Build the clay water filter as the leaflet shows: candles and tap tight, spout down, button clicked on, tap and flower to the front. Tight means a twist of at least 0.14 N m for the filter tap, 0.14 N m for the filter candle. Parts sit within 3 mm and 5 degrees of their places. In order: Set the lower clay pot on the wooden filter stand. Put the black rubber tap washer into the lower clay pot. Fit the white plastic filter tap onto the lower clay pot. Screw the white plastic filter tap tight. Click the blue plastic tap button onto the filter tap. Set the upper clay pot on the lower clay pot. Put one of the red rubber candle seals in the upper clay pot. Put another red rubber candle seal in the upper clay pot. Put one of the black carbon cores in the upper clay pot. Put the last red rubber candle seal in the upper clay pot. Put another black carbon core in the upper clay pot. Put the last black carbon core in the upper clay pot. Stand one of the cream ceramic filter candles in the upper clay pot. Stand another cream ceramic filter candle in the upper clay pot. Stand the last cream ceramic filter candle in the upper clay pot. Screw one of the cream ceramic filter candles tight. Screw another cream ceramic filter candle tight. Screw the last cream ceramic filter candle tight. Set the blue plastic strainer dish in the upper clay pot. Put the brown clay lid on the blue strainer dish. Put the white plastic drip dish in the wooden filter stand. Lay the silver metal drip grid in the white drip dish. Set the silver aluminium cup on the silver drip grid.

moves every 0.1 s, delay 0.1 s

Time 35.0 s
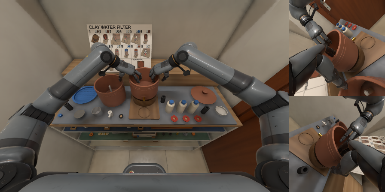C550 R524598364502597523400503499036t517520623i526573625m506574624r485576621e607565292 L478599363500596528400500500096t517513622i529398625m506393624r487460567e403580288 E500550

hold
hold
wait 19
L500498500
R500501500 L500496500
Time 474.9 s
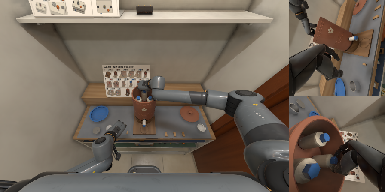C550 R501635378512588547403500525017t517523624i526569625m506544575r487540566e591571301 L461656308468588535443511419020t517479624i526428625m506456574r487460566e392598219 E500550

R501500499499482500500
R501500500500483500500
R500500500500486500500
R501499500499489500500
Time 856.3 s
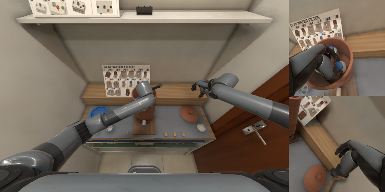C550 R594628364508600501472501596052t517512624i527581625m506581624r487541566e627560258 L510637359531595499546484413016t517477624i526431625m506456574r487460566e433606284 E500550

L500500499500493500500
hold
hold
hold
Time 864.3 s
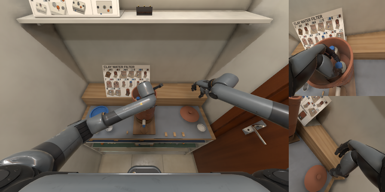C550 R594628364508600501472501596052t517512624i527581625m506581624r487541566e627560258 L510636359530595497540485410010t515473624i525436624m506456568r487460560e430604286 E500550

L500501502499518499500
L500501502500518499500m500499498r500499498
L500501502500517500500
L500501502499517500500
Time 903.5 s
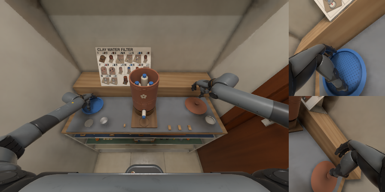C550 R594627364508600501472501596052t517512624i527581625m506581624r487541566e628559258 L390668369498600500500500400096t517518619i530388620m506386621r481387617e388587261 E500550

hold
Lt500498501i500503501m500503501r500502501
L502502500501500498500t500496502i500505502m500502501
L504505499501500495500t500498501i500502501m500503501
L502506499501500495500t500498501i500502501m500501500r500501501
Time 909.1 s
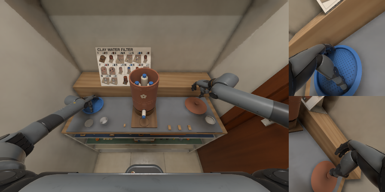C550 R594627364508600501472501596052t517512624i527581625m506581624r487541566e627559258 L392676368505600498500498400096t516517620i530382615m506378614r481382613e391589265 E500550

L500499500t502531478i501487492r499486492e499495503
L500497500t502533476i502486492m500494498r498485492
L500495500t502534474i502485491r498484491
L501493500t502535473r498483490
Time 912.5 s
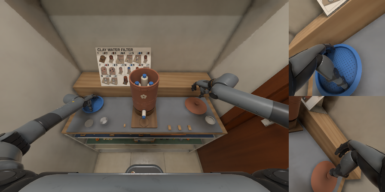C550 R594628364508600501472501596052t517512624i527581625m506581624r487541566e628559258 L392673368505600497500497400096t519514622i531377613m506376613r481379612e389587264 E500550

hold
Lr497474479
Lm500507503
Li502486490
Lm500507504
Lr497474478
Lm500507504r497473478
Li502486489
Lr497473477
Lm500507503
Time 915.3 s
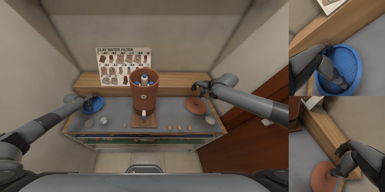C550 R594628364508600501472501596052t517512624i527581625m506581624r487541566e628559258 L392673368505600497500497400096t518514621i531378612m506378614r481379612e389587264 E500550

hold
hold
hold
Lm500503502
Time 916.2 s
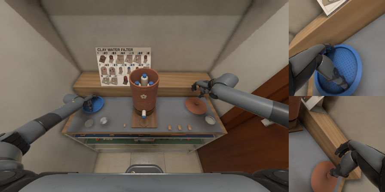C550 R594628364508600501472501596052t517512624i527581625m506581624r487541566e628559258 L392673368505600497500497400096t519513622i531377612m506378614r480378612e389587264 E500550

hold
hold
Lr497472475
Lt505539473
Lm500501500
hold
hold
hold
Li501487490
hold
Lm500500501
Li501488491m500499500
hold
Lt506539473
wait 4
Li501489492
hold
hold
Li501489493
hold
hold
hold
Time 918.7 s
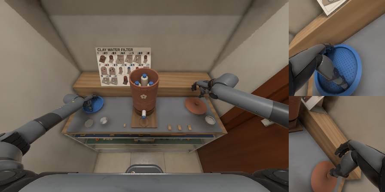C550 R594628364508600501472501596052t517512624i527581625m506581624r487541566e628559258 L392673368505600497500497400096t519513622i531377613m506377614r480378612e389587264 E500550

hold
Li501490493
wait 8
Li501491493
hold
hold
Li501491494
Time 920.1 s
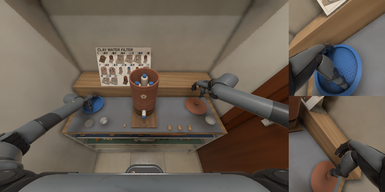C550 R594628364508600501472501596052t517512624i527581625m506581624r487541566e628559258 L392673368505600497500497400096t519514622i531377612m506376614r481379612e389587264 E500550

hold
Li501491495
hold
hold
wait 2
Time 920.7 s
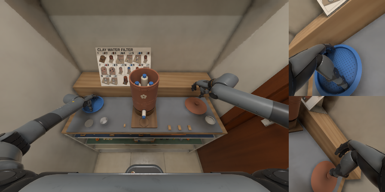C550 R594628364508600501472501596052t517512624i527581625m506581624r487541566e628559258 L392673368505600497500497400096t519514622i531377613m506376614r481379612e389587264 E500550

Li501492494
hold
hold
hold
hold
Li501492495
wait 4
Lt507538473i501492495
hold
hold
hold
Lt507538474
hold
hold
Li501493496
hold
hold
hold
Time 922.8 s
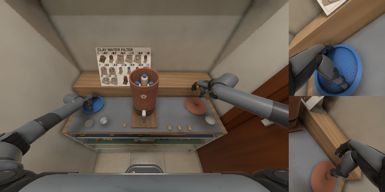C550 R594628364508600501472501596052t517512624i527581625m506581624r487541566e628559258 L392673368505600497500497400096t519514622i531377613m506376614r481379612e389587264 E500550

Li501493495
hold
hold
hold
Lt506538474
hold
hold
hold
hold
hold
hold
hold
hold
hold
hold
hold
hold
Li501494496
Lt506538475
hold
hold
hold
hold
Lt506537474
Lt506538474
hold
hold
hold
hold
hold
hold
hold
hold
hold
hold
Lt506538473
hold
hold
hold
hold
hold
hold
hold
hold
hold
hold
hold
hold
hold
hold
hold
hold
Lt507538474
hold
hold
hold
hold
hold
hold
hold
hold
hold
hold
Lt506538474
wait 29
Li501493497
hold
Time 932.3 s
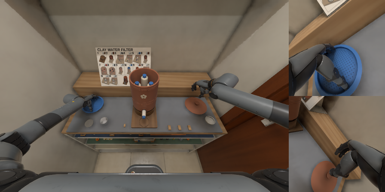C550 R594628364508600501472501596052t517512624i527581625m506581624r487541566e628559258 L392673368505600497500497400096t519514621i531378613m506376614r481379612e389587264 E500550

Lt506538473i501493496
hold
hold
hold
Li501492494
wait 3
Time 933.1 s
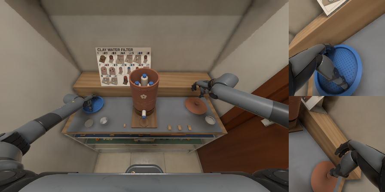C550 R594628364508600501472501596052t517512624i527581625m506581624r487541566e628559258 L392673368505600497500497400096t519514621i531378613m506376614r481379612e389587264 E500550

hold
hold
hold
hold
hold
hold
Lt506538474
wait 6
Li501492495
Li501492494
hold
hold
hold
hold
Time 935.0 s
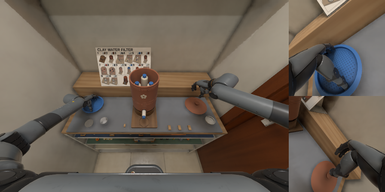C550 R594628364508600501472501596052t517512624i527581625m506581624r487541566e628559258 L392673368505600497500497400096t519514621i531378612m506376614r481379612e389587264 E500550

hold
hold
Li501493496
hold
hold
hold
hold
hold
hold
Lt506538473
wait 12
Lt506538474
Li501492496
hold
hold
hold
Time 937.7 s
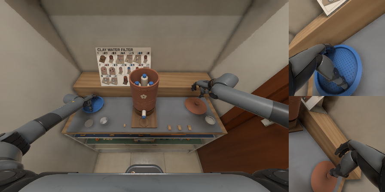C550 R594628364508600501472501596052t517512624i527581625m506581624r487541566e628559258 L392673368505600497500497400096t519514621i531378614m506376614r481379612e389587264 E500550

hold
hold
hold
Li501492494
hold
hold
Li501492494
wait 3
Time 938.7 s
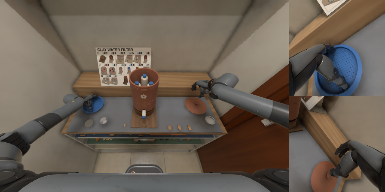C550 R594628364508600501472501596052t517512624i527581625m506581624r487541566e628559258 L392673368505600497500497400096t519514621i531378612m506376614r481379612e389587264 E500550

Lt506538473
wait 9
Li501492496
hold
hold
Lt506538474
Li501492494
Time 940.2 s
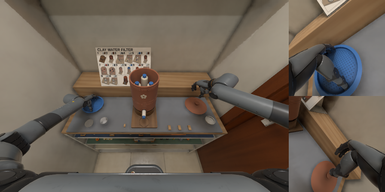C550 R594628364508600501472501596052t517512624i527581625m506581624r487541566e628559258 L392673368505600497500497400096t519514621i531378613m506376614r481379612e389587264 E500550

hold
hold
Li501492494
hold
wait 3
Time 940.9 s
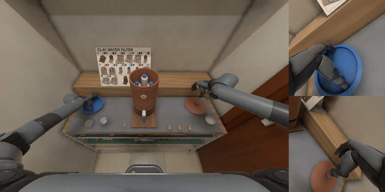C550 R594628364508600501472501596052t517512624i527581625m506581624r487541566e628559258 L392673368505600497500497400096t519514621i531378612m506376614r481379612e389587264 E500550

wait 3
Li501492496
hold
hold
Li501492495
hold
Li501492494
hold
hold
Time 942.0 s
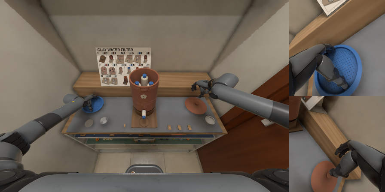C550 R594628364508600501472501596052t517512624i527581625m506581624r487541566e628559258 L392673368505600497500497400096t519514621i531378613m506376614r481379612e389587264 E500550

hold
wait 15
L500498499
L501497499
L501495499
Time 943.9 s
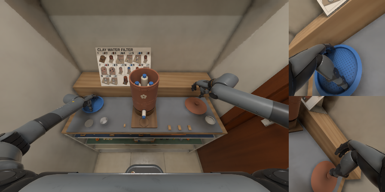C550 R594628364508600501472501596052t517512624i527581625m506581624r487541566e628559258 L392673368505600497500497400096t519514621i531378613m506376614r481379612e389587264 E500550

L501493498500500499500
L500491497
L501490496500500499500
L502486495500500499500
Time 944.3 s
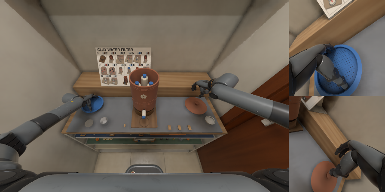C550 R594628364508600501472501596052t517512624i527581625m506581624r487541566e628559258 L392670367506600497500497400096t519514621i531378613m506376614r481379612e387585262 E500550

L504483494
L504480493500501499500
L506478492
L508476492500501499500
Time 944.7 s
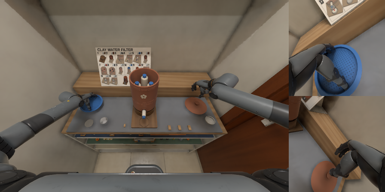C550 R594628364508600501472501596052t517512624i527581625m506581624r487541566e628559258 L394662364508600497500497400096t519514621i531378613m506376614r481379612e383580257 E500550

L509474492
L510472491499501499500
L511471491
L512470491500502500500
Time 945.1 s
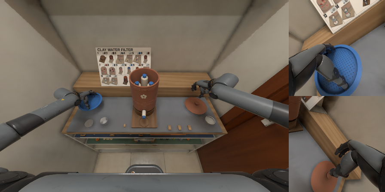C550 R594628364508600501472501596052t517512624i527581625m506581624r487541566e628559258 L398650361508600497498497400096t519514621i531378613m506376614r481379612e379573253 E500550

L512470491500502500500
L513470492499502500500
L514470493499502500500e495477496
L515470494500503499500
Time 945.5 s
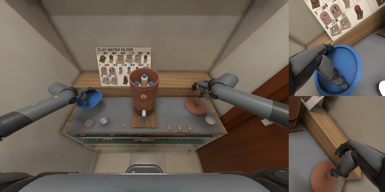C550 R594628364508600501472501596052t517512624i527581625m506581624r487541566e628559258 L404637357508600496496496400096t519514621i531378613m506376614r481379612e376564250 E500550

L516470494500503499500
L518472495500503500500
L520471496500503500500
L522471497500504500500
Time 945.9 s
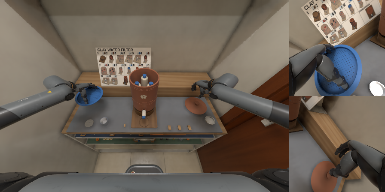C550 R594628364508600501472501596052t517512624i527581625m506581624r487541566e628559258 L411624355508600496491497400096t519514621i531378613m506376614r481379612e375556248 E500550

L522472498499504500500
L522472498499504500500
L522472498500504500500
L522472498500504500500
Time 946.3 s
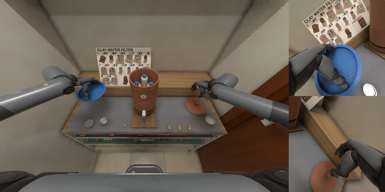C550 R594628364508600501472501596052t517512624i527581625m506581624r487541566e628559258 L421612354508600495485496401096t519514621i531378613m506376614r481379612e375552250 E500550

L522473498500504499500
L523474499500504499500
L524476500500504500500
L525477500500505500500
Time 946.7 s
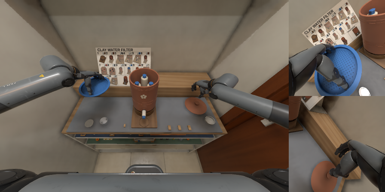C550 R594628364508600501472501596052t517512624i527581625m506581624r487541566e628559258 L431600353508600495480497402096t519514621i531378613m506377614r481379612e376552254 E500550

L526478500500505500500
L527479501500505500500
L528480502500505500500
L528482503500506500500
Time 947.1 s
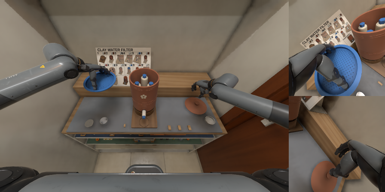C550 R594628364508600501472501596052t517512624i527581625m506581624r487541566e628559258 L443591353507600494472497404096t519514621i531378613m506377614r481379612e378555261 E500550

L527485503500506500500
L527487503500505500500
L528489503500505500500
L530491504500505499500
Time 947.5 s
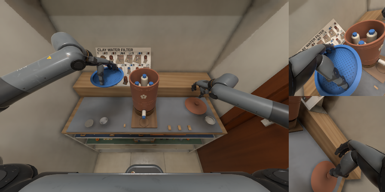C550 R594628364508600501472501596052t517512624i527581625m506581624r487541566e628559258 L455584355506600494464496407096t519514621i531378613m506377614r481379612e383558271 E500550

L531493504500505499500
L530496504500505500500
L531498504501505500500
L531499504501505500500
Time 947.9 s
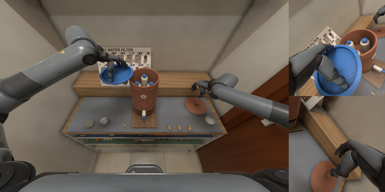C550 R594628364508600501472501596052t517512624i527581625m506581624r487541566e628559258 L468582357506600493457496410096t519514621i531378613m506376614r481379612e390561282 E500550

L529499504500505500500
L529499504500505500500
L528500504501504500500
L526501503501503499500e514500514
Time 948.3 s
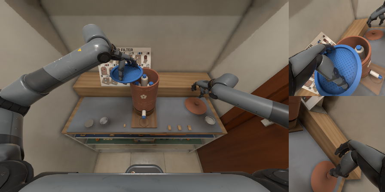C550 R594628364508600501472501596052t517512624i527581625m506581624r487541566e628559258 L481582359505600492450496413096t519514621i531378613m506376614r481379612e398562290 E500550

L523503503500503499500t506537474
L521502502500503500500
L520502502500503500500
L518503501
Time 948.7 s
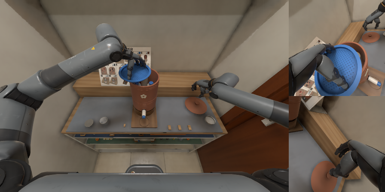C550 R594627364508600501472501596052t517512624i527581625m506581624r487541566e628559258 L492582360505600492446496416096t519514621i531378613m506376614r481379612e404562296 E500550

L516503501501502500500
L514504500
L513503500
L510502501500501499500
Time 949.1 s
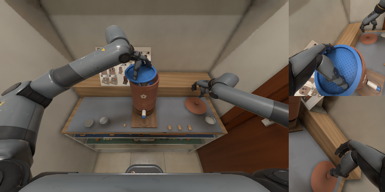C550 R594627364508600501472501596052t517512624i527581625m506581624r487541566e628559258 L499584361505600492444496417096t519514621i531378613m506377614r481379612e408563299 E500550

L508502500
L505501500
L503500500t506537475
hold
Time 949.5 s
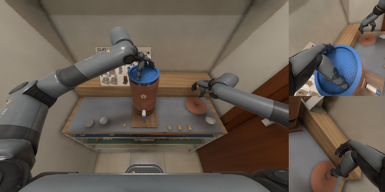C550 R594627364508600501472501596052t517512624i527581625m506581624r487541566e628559258 L502585361505600492443497418096t519514621i531378613m506376614r481379612e410563300 E500550

hold
L500500500
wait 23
Lt505537475
hold
hold
hold
hold
hold
hold
hold
hold
hold
hold
hold
hold
hold
Lt506537475
hold
Li501493495
hold
hold
hold
